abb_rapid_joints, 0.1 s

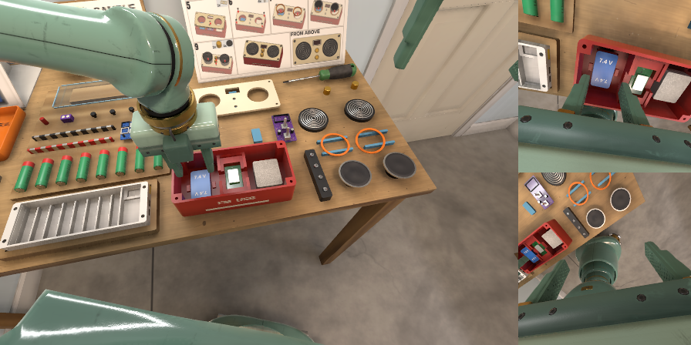R joints 136 38 -95 106 -103 121 -153, 453 -158 288, 0 0 -100, 0 -100 0, 110. L joints 113 46 -103 131 121 -97 134, 394 164 86, 0 0 -100, 34 -94 0, 43. Torso joints 227. Base. Camera 183 12 446, 52 9 -85, 17 -99 0
T_ROB_R: MoveAbsJ [135.5,38.3,-95.0,105.8,-102.7,120.9,-153.1], vmax, fine, tool0;
T_ROB_R: g_MoveTo 110.0;
T_ROB_L: MoveAbsJ [113.1,45.6,-103.4,131.0,120.6,-96.6,133.7], vmax, fine, tool0;
T_ROB_L: g_MoveTo 43.2;
Set_torso [227.5];
Set_base [0.0,0.0,0.0];

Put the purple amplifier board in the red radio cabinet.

T_ROB_R: MoveAbsJ [135.5,38.4,-95.0,105.8,-102.7,120.9,-153.2], vmax, fine, tool0;
T_ROB_L: MoveAbsJ [113.3,44.6,-103.1,129.6,121.3,-96.7,133.2], vmax, fine, tool0;
T_ROB_L: g_MoveTo 56.2;
